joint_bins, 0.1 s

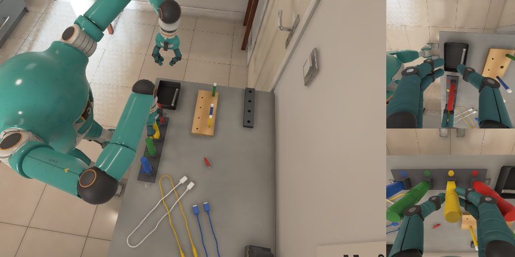R joints 134 50 -81 109 108 -87 -5, 435 -18 114, 0 0 -100, -5 100 0, 15, tips 0 -16 144, 12 16 146, -12 16 146. L joints 143 86 -88 110 -59 101 56, 434 249 195, -13 0 -99, 99 0 -13, 24, tips 0 21 145, 12 -20 146, -12 -20 147. Torso joints 330. Base. Camera 639 -433 948, -6 46 -89, 99 15 2

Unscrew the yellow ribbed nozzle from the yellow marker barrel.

123 127 134 128 125 124 86 1 128 128 128 128 128 128 128 128 128 128 128 128 128 128 128 128 49 128 128 128 128 128 128 128 128 128 128 128 128 128
